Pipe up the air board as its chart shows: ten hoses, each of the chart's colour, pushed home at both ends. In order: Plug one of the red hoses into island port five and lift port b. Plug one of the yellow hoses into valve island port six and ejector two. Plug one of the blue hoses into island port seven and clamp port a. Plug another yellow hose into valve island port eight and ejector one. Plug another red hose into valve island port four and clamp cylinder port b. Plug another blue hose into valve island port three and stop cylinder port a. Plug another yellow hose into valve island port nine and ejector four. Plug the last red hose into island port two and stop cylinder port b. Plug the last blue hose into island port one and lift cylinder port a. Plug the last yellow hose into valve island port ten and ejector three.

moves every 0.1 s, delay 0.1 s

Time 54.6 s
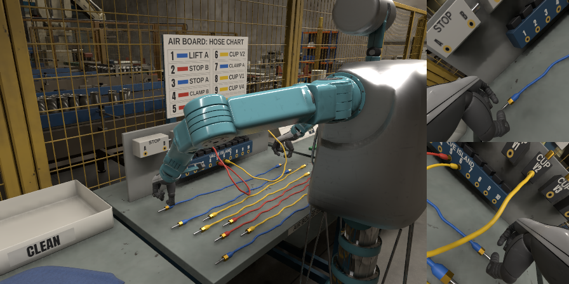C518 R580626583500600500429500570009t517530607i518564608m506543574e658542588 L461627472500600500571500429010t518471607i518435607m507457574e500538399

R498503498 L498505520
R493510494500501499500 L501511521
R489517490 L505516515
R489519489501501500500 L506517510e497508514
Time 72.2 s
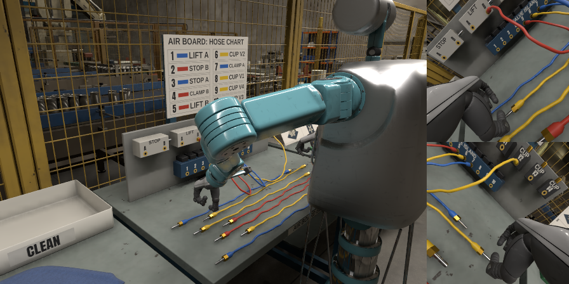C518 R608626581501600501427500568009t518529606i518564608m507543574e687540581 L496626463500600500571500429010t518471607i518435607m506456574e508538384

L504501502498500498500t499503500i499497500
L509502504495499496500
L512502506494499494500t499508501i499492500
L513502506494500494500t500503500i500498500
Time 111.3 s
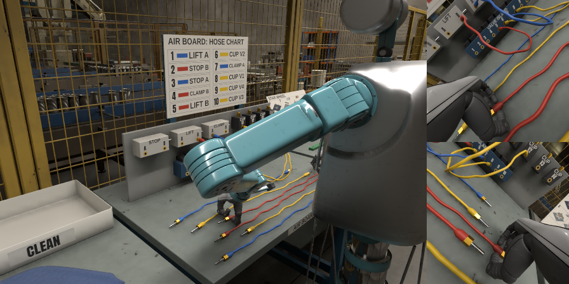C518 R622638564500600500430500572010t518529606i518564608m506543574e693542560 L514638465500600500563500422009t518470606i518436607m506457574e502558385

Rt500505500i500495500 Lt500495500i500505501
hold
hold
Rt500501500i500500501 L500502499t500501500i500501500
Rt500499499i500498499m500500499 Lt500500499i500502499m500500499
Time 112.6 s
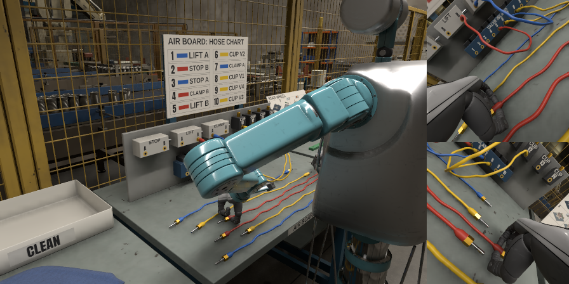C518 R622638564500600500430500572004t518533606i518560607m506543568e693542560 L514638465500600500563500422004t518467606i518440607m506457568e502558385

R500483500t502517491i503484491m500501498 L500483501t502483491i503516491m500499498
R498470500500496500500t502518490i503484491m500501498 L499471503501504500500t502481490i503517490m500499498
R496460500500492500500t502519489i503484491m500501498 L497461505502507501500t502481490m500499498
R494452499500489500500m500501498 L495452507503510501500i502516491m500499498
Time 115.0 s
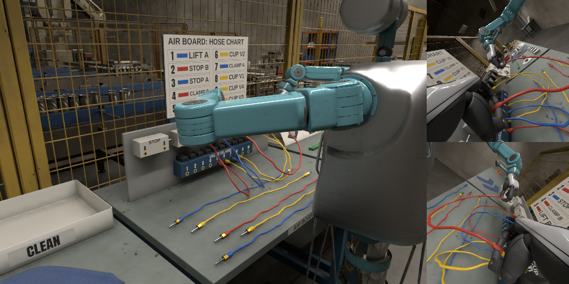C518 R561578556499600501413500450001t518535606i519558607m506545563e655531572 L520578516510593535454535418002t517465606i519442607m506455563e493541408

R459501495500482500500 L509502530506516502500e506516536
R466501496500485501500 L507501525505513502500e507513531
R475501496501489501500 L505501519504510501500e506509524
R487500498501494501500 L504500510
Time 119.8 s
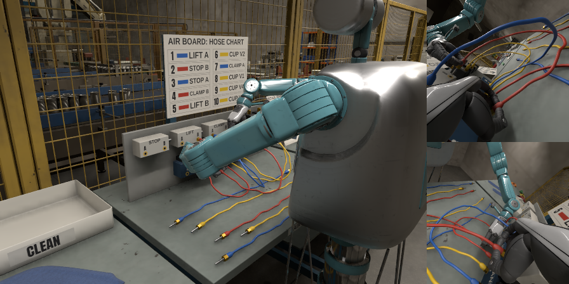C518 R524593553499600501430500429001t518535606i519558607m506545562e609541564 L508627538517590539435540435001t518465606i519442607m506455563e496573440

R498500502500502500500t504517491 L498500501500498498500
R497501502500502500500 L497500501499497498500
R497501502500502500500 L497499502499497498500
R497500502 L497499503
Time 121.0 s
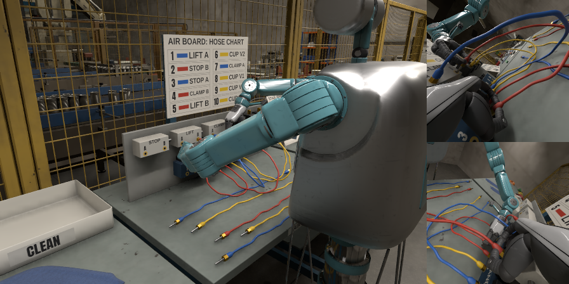C518 R521594554499600501428500431001t521535606i519557607m506545562e607541563 L505627540517590540439542432001t518465606i519442607m506455563e497573441

R498498503 L499498500501500501500
R497497504 L497495500502500502500
R496496505500500500500 L496494500503500503500
R496497505 L496494501504499504500
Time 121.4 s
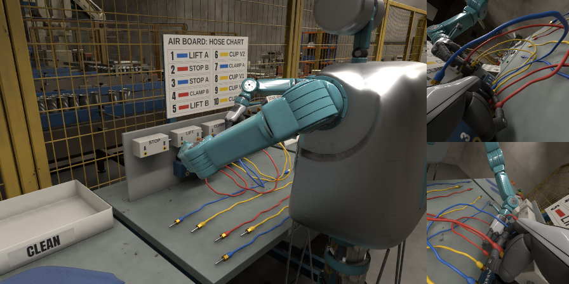C518 R521593554499600501428500430001t522535606i519557607m506545562e606541562 L505625540514589543438542433001t518465606i519442608m506455563e496573439

L497496501
Rt499517490
hold
hold
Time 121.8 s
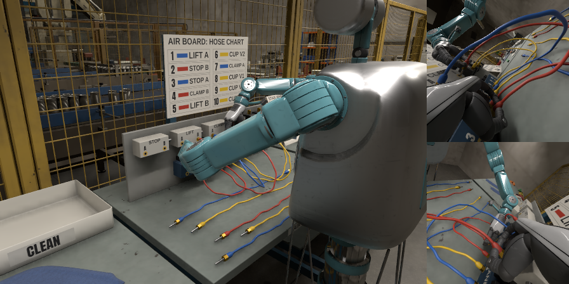C518 R521593554499600501429500430001t522535606i519558607m506545562e606541562 L504624540512589545438542434001t518464606i519442608m506455563e495573438

R501499502500499500500
R504499499500498500500
R504500498500497500500 L499499501
R503501498499496500500
R501501498499495500500
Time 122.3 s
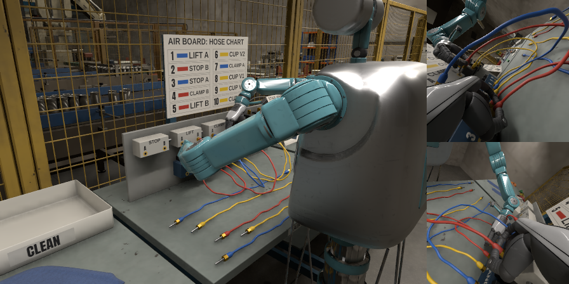C518 R522593554499600502430500428001t521535606i519558607m506545562e607541563 L504624540512589545438542434001t518464606i519442608m506455563e495573438

R501501499500494500500
R501501500500494500500
R501501499500494500500
R501502499500495500500
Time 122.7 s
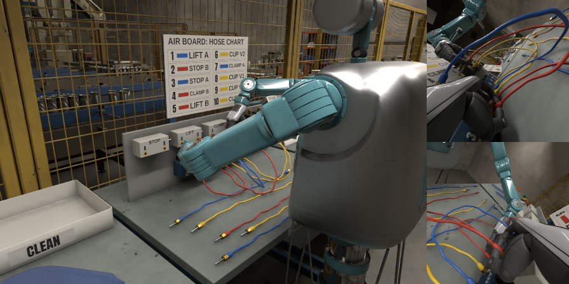C518 R522593554499600501437500422001t520535606i519558607m506545562e605542562 L504624540512589545438542434001t518464606i519442608m506455563e495573438

R501501499500495500500
R499500501500496499500
R496500503
R495499504501499500500
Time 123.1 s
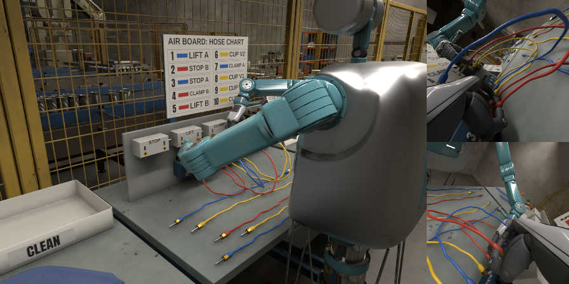C518 R522593554499600501443500418001t520535606i519558607m506545562e602542561 L504624540512589545438542434001t518464606i519442608m506455563e495573438

R496499505
R497499503
hold
hold
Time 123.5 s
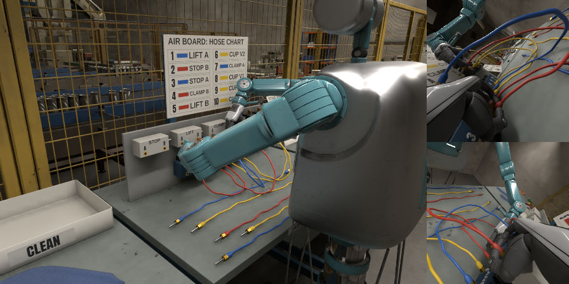C518 R521593555499600501443500418001t521535606i519558607m506545562e601542560 L504624540512589545438542434001t518464606i519442608m506455563e495573438

Rt499517490
R500500500
R500500500500501500500
R499499500500502500500 Li503519487
R498498501500503500500
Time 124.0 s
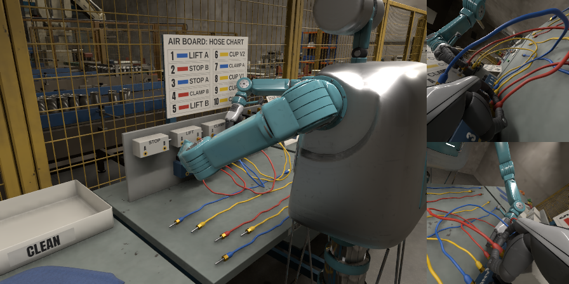C518 R521593555499600501442500419001t520535606i519558607m506545562e601542560 L504624540512589545438542434001t518464606i519442608m506455563e495573438

R497497502500504500500
R497497502500504500500
hold
hold
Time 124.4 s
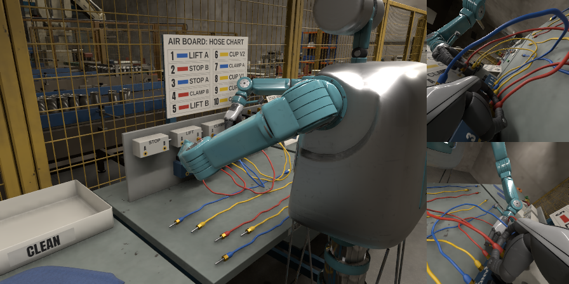C518 R520592556499600501438500422001t520535606i519558607m506545562e601541560 L504624540512589545438542434001t517464606i519442608m506455563e495573438

R500499500
hold
Rt499516491i503484490 Lt502483491i503518489
R498499501t499513492i502486491 L498499501501499501500t502485492i503516490m500500499
R497500502t499512493i502487492 L497499502502498502500t502487493i503514491
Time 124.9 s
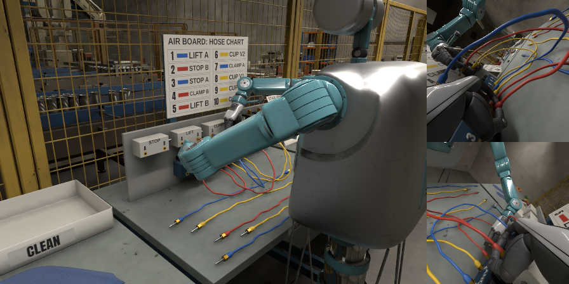C518 R520592556499600501438500422001t520535606i519558607m506545562e601541560 L504624540512589545438542434001t517464606i519442608m506455563e495573438

R496500503t499511494i502488493 L496500503502498503500t502488494i502513492
R496500503t498510495i500489494 L495500503502499503500t502489494
R496500503i499490494 L496500503t501489495i502512493
Rt498510495
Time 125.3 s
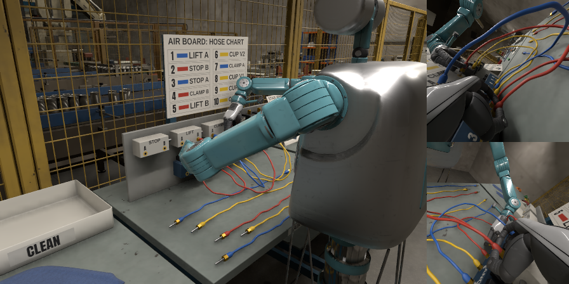C518 R519592557499600501438500422002t520534606i521557607m506545562e600541559 L503624541508587548438542434002t518465606i520442608m506455562e495573437

Ri502491495 L498500501500499500500t500489495i501511494
Rt499509495 L498500500t501489495
hold
Lt501490495
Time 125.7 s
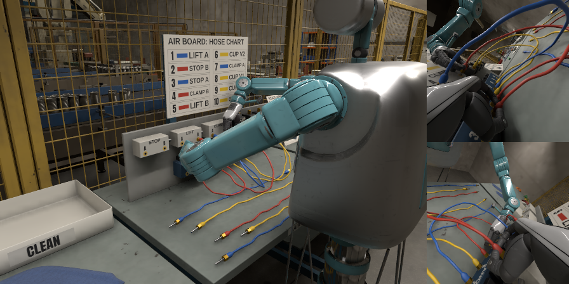C518 R519592557499600501438500422002t519534607i519558607m506545562e599541559 L503624542507587549438542434002t518466606i518442608m506455562e495574437

Rt499505498i501495498 Lt500495497i501506497
Rt500501500i500499500 Lt500499500i500501500
Rt500499500i500501500 Lt500501500i500499500
Rt500499500i500502500 Lt500501500i500498500
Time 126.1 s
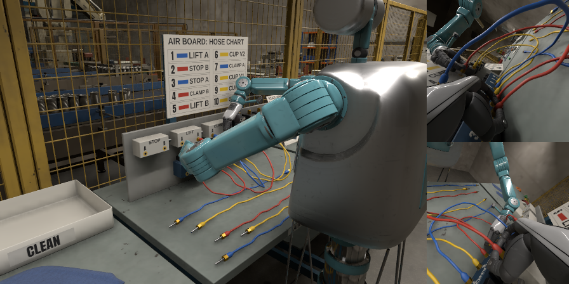C518 R518592557499600501438500422004t520533607i519558608m506545562e599541559 L503624542507587549438542434004t517467607i518441608m506455562e495574437

Rt500498500i500502499 Lt500502499i500498499
Rt500497501i500502499 Lt500503500i500497499
R500500500t499496499i499503499 Lt500504500i499496499
Rt499498499 Lt500502500i499497500
Rt499500499i499503501m500499505 Lm500501504
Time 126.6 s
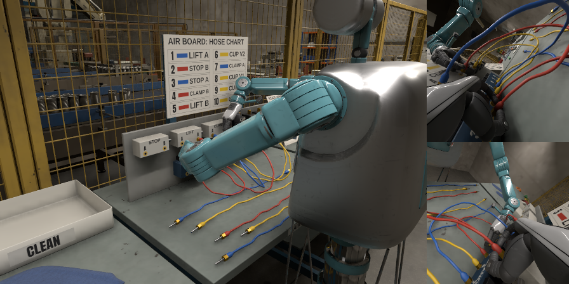C518 R518592557499600501438500422008t520530607i519561607m506545562e599541559 L502624542507587549438542433009t518470607i518438607m506455562e495574437

Rt499501500m500499506 Lm500502507
R502500498500502500500e505497503 L502500498500501500500m500501508
R505501495500505500500m500500506e513497507 L506501495500502501500m500501507
R508501492500507500500m500500506e518498509 L509501493m500500505
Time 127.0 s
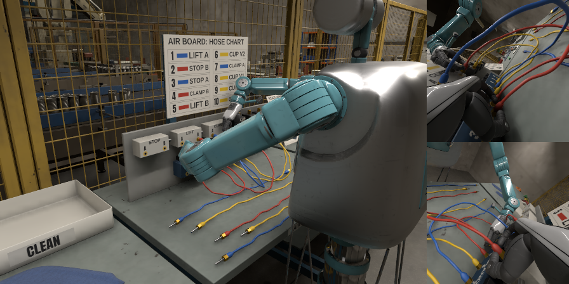C518 R519592557499600501437501422009t518530607i518564608m506544568e600541560 L503624541507587549438542434009t518471606i518436608m506457568e495574437

R509501491499508500500 L510501492499502501500m500500504
R506500493499506500500 L506500493
R503501497 L503501496500501500500
Rm500500501
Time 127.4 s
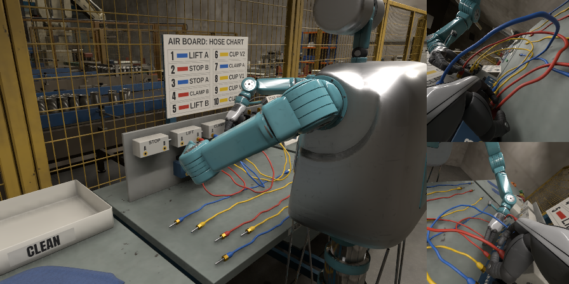C518 R522593554499600501430500429009t518530607i518564608m506544573e607540563 L506624538507587548436541435009t518471606i518436608m506457574e494574433

hold
Rt500505500i501495500 L500499501t500495500i501505500
hold
Ri501495500 Li501505500
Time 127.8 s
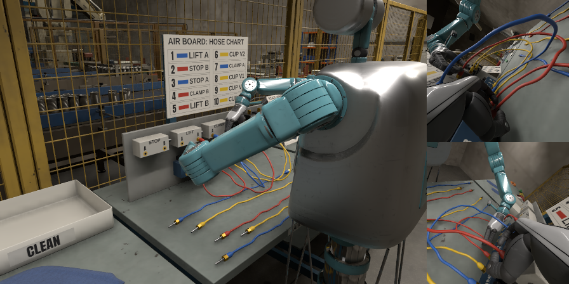C518 R522593554499600501429500429008t518530607i518564608m506544574e607540563 L506624538507587549436541435009t518470606i518437608m506457574e494574433

Ri500495500 Li500505500
Ri500495500 Lt500499500i500505500
Rt499501500i500495500 Lt500498500i500505500
Rt500502500i501495500 Lt500497500i501505500
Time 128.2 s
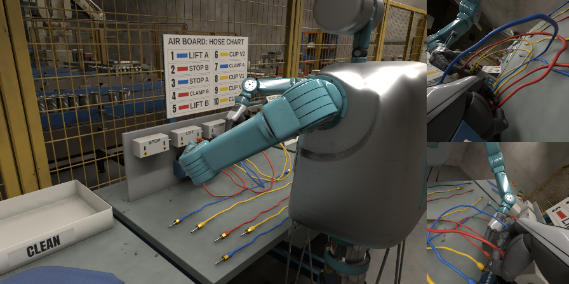C518 R522593554499600501429500429001t518535607i518557608m506544574e607540563 L506624538507587549436541435001t518466606i518443608m506457574e494574433

Rt500503500i501495500 Lt500497500i501505500
Rt500504500i501495499 Lt500496500i501505499
Ri501494498 Li501506498
Rt499501498i500497498 Lt500496497i500505497
Rt500508495i501491494m500500498 Lt501488492i502513491m500500497
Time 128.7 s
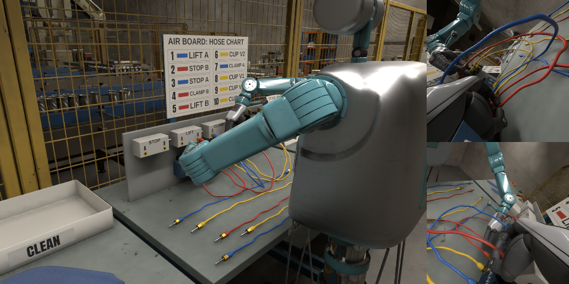C518 R522593554499600501429500429000t518536608i519553609m506544574e607540563 L506624538507587549436541435000t518464608i519447609m506457574e494574433

R498500502t501516490i503484489m500500497 L498501502t502481487i504518486
R495500505t502521486i505481485m500500497 L495501506t503479486i505520485m500500497
R493500507m500500497 L492500508t502480487m500500497
R492500509m500500497 L490499510i504519486m500500497
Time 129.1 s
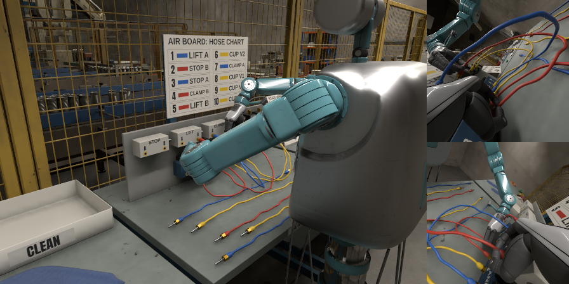C518 R521593554500600501429500429000t519536606i519552608m506544571e606540562 L506624539508587548436541436000t518463606i519448608m507457571e494574434

R491500510t502520487m500500497 L489500511m500500497
R490500511m500500497 L488500512m500500497
R491500510m500500497 L489500510i504519487m500500497
R494500507m500500497 L492500507m500500497
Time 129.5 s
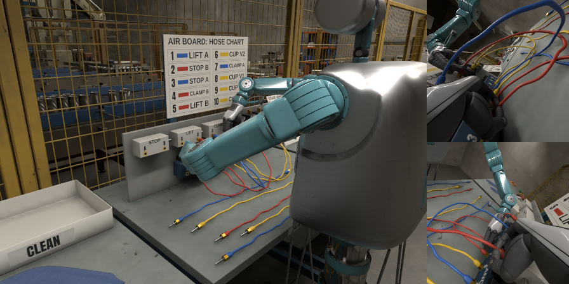C518 R519593556500600501430500429000t519536606i519552608m507544568e603541561 L503624542508587548435541436000t518463606i519448607m507456567e496574438

Rm500500497 L493500505m500500497
Rm500500497
Lm500499498
Rm500501498
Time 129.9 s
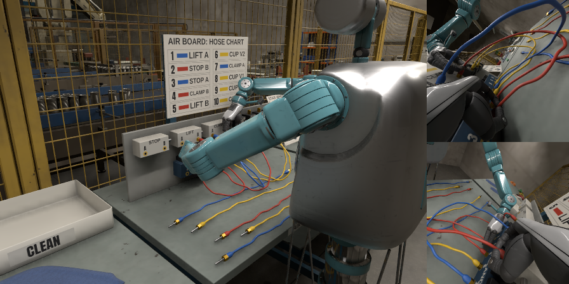C518 R519592556500600501430500429000t519536606i519552608m507544564e602541560 L503624542507587549435541436000t518463606i519448607m507456564e497574439

R496500505i504482487m500501499 Lt502481488i504518487
R498500502t501514491i503488491m500500502 L497500502t501486493i502512492m500500502
R501501500t499504497i500501497m500500504 L500500499t500497498i500500498m500500506e495496496
R501501500t499495501i499510500m500499510 L500500499t499505501i498490500m500499508
R500499500t499494501i499511500 L500498500t499506501i498489500m500500506
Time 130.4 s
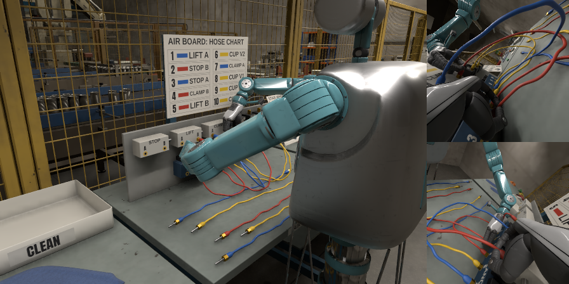C518 R519592556499600501429500429000t519536606i519553607m507544565e603541561 L504624541507587549436541436000t518464606i520447607m507456565e495574438

R503490496t499493502i499511501 L503489497t499507502i498489501
R507481492t499496500i499504500 L507479493i499495501m499500502
R510479490t500499500m500500502 L509466490t500501500i500499500m499500502
R510482490i500498500 L510456490i500502500
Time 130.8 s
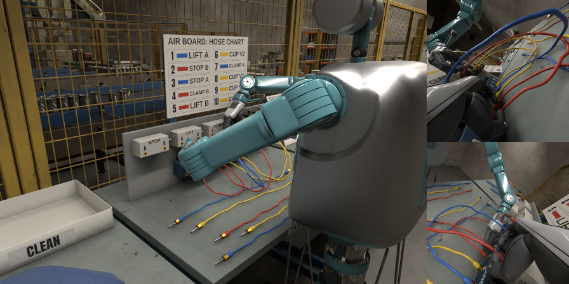C518 R520589555499600501429500429009t518530607i518565608m507544573e606539563 L505620540507587549436541435009t517470607i518435608m507456571e492571434

R509485491t500501500e511489505 L509448492e478466488
R508487492 L507444493m500501501e479461491
R509489492 L507442492m500501502e481458493
R511490493500502500500 L507444489498500500500e484460491
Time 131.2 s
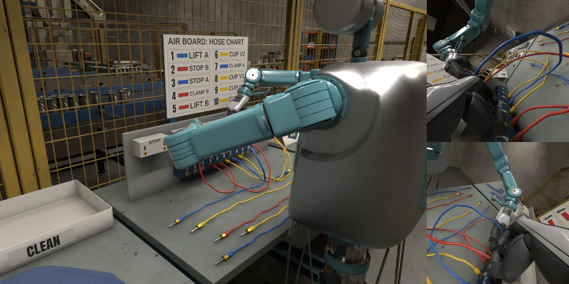C518 R524582551499600501429500429008t518531607i518563608m507543574e610535565 L508601536507586550436542435008t517470607i518437608m506456573e484560428

R518491497500506500500t500502499i500498499m500500499 L500448480497496499500t500498499i500502499m500499501
R525492500500510500500t500501500i500499500m499500500 L491457470496491498500t500498500i500501500m500499501
R531496505499515500500t500503499i500497499m500500499 L483475461495486497500t500498499i500502499m500499500
R534499509499518500500t500501501i500499501m500500501 L478490456494484496500t500499500i500502500
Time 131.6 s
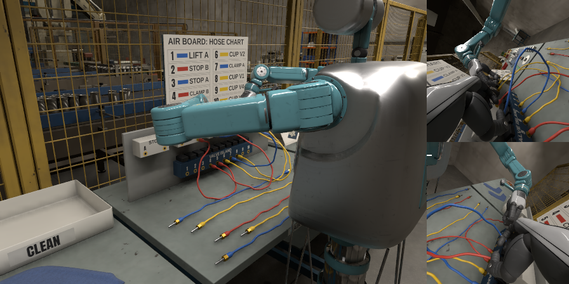C518 R533578549499600502422500437006t518532606i518562607m506543574e624532568 L508578526504588546443540428006t518468606i518438608m506457574e476540415

R536500511499519500500t500502499i500498499m500500499 L476498455494483495500t500498499i500502499
R535501511500519500500t501505498i501495498m500500497 L475501455494482496500t501495498i501506498m500500497
R535501512500519500500t500500499i500499500m499500500e544495497 L474502455494482496500t500500501i500501500m500500501e505490453
R535501512499519500500t500503499i500496499m500500499e543495494 L474502455493482496500t501497499i501504499m500500499
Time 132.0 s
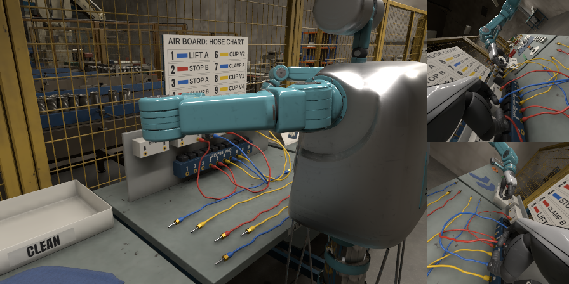C518 R546578554499600501409500459002t518534606i518560607m506543573e639531569 L499577508499591541463537415003t518466605i518440607m506457573e476536399

R535501512499519500500t500499502i500501502m500500502 L474502456493483496500t500501502i500499502m500500502
R535502512500519499500t500501500i500498500 L474501456494483496500t500499500i500502500
R535502512500519499500t501505498i501495498m500500499 L474502455494482496500t500495498i501506498m500500499
R535501512500519500500t500499500i500499500m500500501 L474501456494482496500t499500500i499500500m500500501
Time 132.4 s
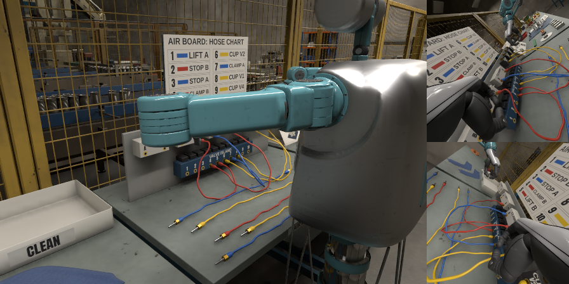C518 R563579560500600501401500489000t518536606i518558607m506543573e661530565 L486578486495595531492530405000t518465606i519442607m506457574e483533375

R535501511499518500500t500502499i500498499m500500499 L474502456494482496500t500498499i500502499m500499500
R535502511499518499500t499499502i499501502m500500502 L474502456494483496500t499501502i499498502m500500502
R533505511500519499500t500500501i500499500m500501501 L475505458494483496500t500500501i500501500m500500501
R530510510500519500500t500504499i500496499m500500498 L478510462493482496500t501497498i501504498m500500498e517503477
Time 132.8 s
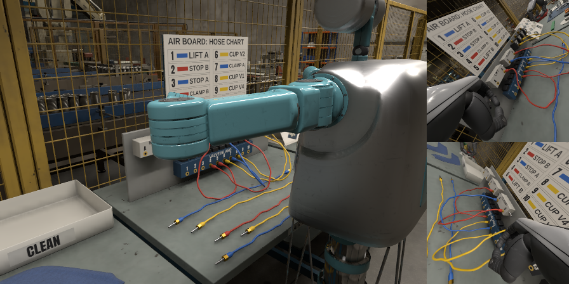C518 R576579564499600500401499513000t518537605i519556607m506543573e672531560 L477579469494597522515523404000t518463605i519444607m506456574e490532364

R525518508500519500500t500501500i500499500m500500501 L482519468493482496500t500499500i500501500m500499500
R520527507500519499500t500504499i500497499m500500499 L485527475494482496500t501496498i501503499m500500499
R514537505500519499500t500499501i500502501m500500502 L489538482494483497500t499501502i499498502m500500502
R509547502500519500500 L494547489494483497500m500500501
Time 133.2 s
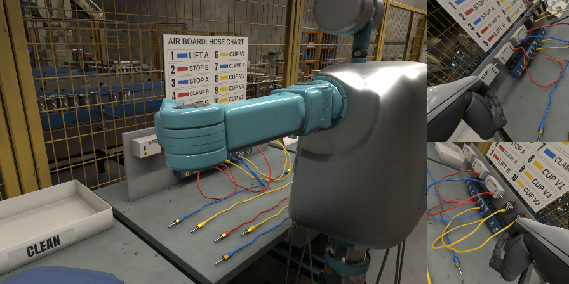C518 R587586568500600500409500541000t518539605i519554607m506543573e682533553 L469586455496599512541513410000t518461605i519445607m506456573e496533357

R503553500500518500500 L498552496494484497500
R500555499500516500500t500496501i499504501 L500554500495485497500t500503500i500497500
R498553498500514500500e477511515 L502553502496487497500t500503500
R497548497500511500500e476513514 L503549503497489498500
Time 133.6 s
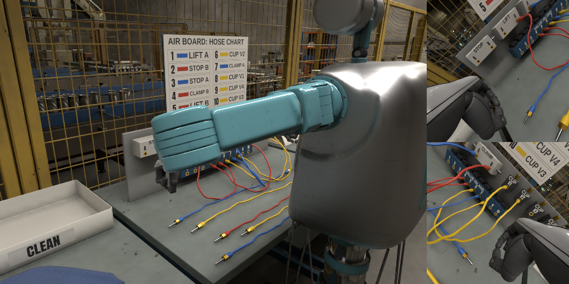C518 R589608568500600500422500563000t518538606i519556608m506543574e678537556 L468608452499600503562503421000t517462606i519444608m506456574e491536362

R496538497500507501500t500493500i499507500e479514511 L504540504498494499500t500507500i499493500e489511521
R497530496 L505530504e491508517
R497516497 L503515503
hold
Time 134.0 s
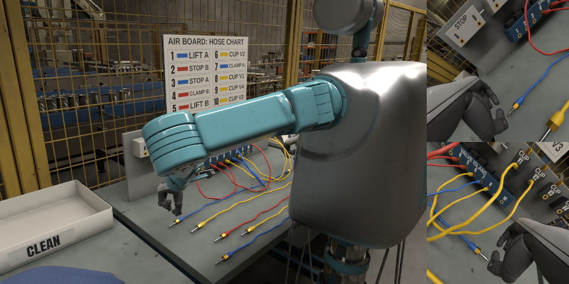C518 R588625567500600499430500571006t518532606i518563608m507543574e670542560 L469625453501600500569499428006t517468606i518438608m506456574e486542371

R500500500 L500500500500499500500
hold
hold
R496506496 L503505505500497501500
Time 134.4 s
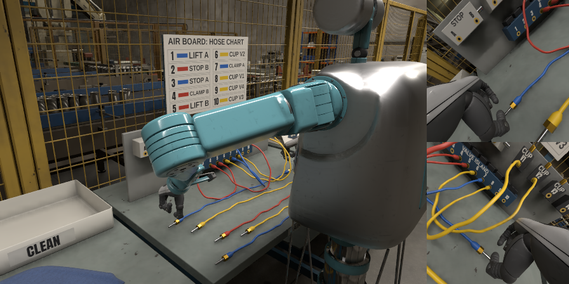C518 R588626566500600500429500571009t518530606i517565608m507543574e669543561 L470627453501600500570499428009t517470606i518436608m506456574e485542372

R492511492 L506511510500494501500
R489514491501501499500 L507514513500492500500
R489515491 L507514513500492500500
R491515491 L507514511500493500500
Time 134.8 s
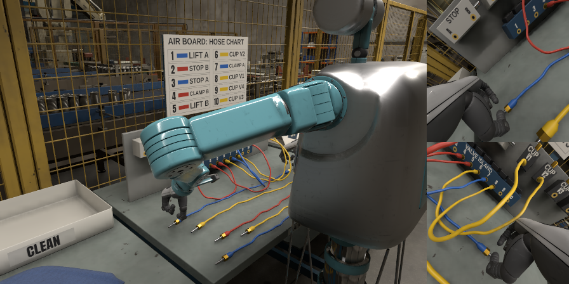C518 R584631563500600500430500571009t518530606i517565608m507543574e663547563 L472631458500600500576500435009t517470606i518436608m506456574e483547379

R493515493 L506514508500495501500
R496514495 L504514505500497501500
R498512498 L502512503
R499507498 L501508501
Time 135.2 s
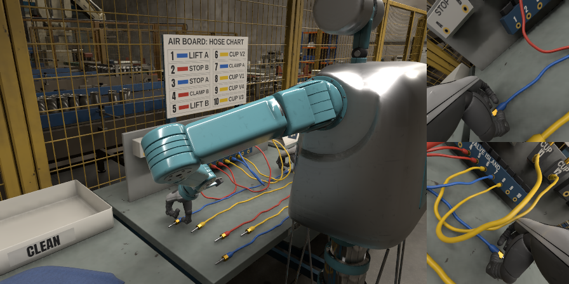C518 R582636561500600500430500572009t518530606i517565608m507543574e659551563 L474636461500600500580500440009t517470606i518436608m506456574e482551383

hold
R500501500
Rt500503500i500498500 Lt500498500i500502500
Rt500505500i501495500 Lt500495500i500504500
hold
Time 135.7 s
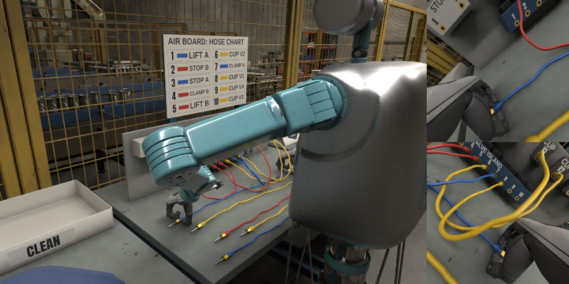C518 R582638560500600500430500572009t518530606i518564607m507543574e658552563 L474638461499600500580501440009t517470606i518436607m506456574e482552384

Ri501496501 Li500504501
Rt500498500i499500500 Lt500502500i500500501
Rt500501499i500498499m500500498 Lt500500499i500502499m500500498
Rt500501498m500500497 Lt501499498m500500497
